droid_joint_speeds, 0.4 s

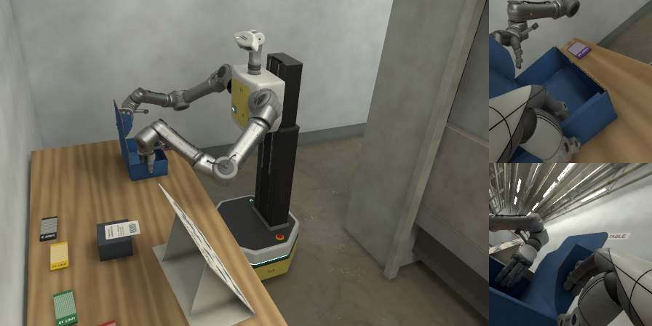R joints 32 45 -18 103 114 -41 -50, 670 -128 128, 29 73 -62, 23 57 79, 37, tips 14 25 134, 26 78 135, 7 78 135, -11 78 131. L joints 49 40 -32 102 87 -88 -38, 618 141 40, 1 5 -100, 8 100 5, 4, tips 17 -43 132, 25 -63 134, 6 -63 133, -11 -61 130. Torso joints 602. Base. Camera 916 1728 1009, -38 -78 -50, -91 41 5

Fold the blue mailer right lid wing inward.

[-0.06, 0.51, -0.20, 0.43, -0.59, 0.49, 0.87, 0.60, 0.000, 0.000, 0.000, -0.003, 0.003, 0.002, 0.000, 0.000, 0.000, 0.000, 0.000, 0.000, 0.00, 0.00, 0.00, 0.00, 0.00, 0.00, 0.00, 1.00, 0.000, 0.000, 0.000, 0.000, 0.000, 0.000, 0.000, 0.000, 0.000, 0.000, 0.000, 0.000, 0.000, 0.000, 0.000, 0.000]
